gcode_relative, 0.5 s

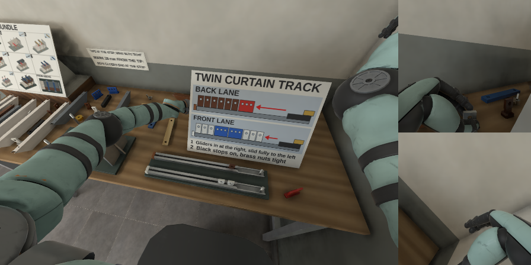R 620 -364 371, 0 0 -100, 100 0 0, 81, tips 13 -10 103, 18 89 104, 3 89 105. L 670 72 31, 6 -81 -58, -95 13 -27, 14, tips 13 -26 105, 17 -52 106, 4 -53 105. Base. Head 12 46. Camera 127 16 545, 60 14 -79, 20 -98 -2

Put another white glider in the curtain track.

T2 G91 G1 X0.0 Y0.0 Z0.0 A0.0 B0.0 C0.0 S1.3
T2 M100 (thumb) -0.1 -7.6 -0.9
T2 M100 (index) 0.0 6.9 -0.9
T2 M100 (middle) 0.0 5.1 0.0
